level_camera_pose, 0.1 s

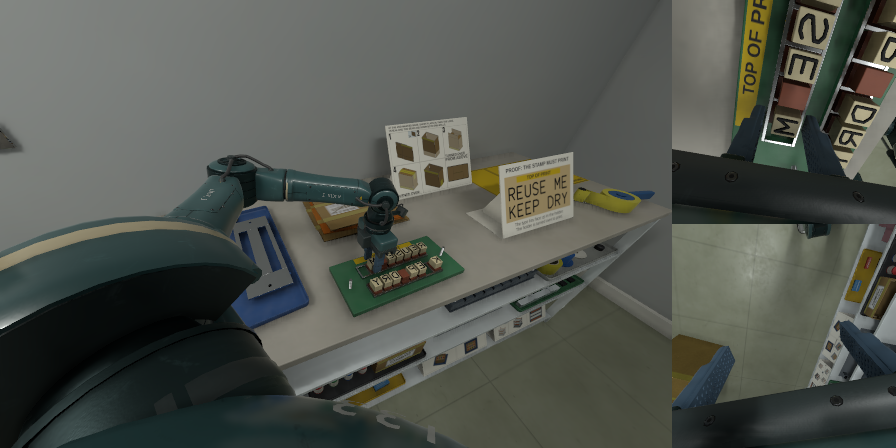R 429 220 -116, 0 100 0, -72 0 70, 110. L 99 458 422, 0 100 0, 39 0 -92, 40. Base. Head 44 38. Camera 1368, 0 61 79, 100 0 0
R607555221500600500428500570110 L525615355500600500539500408040 B500500500 E500500

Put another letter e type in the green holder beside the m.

L523609355501600501540500408040 E499500
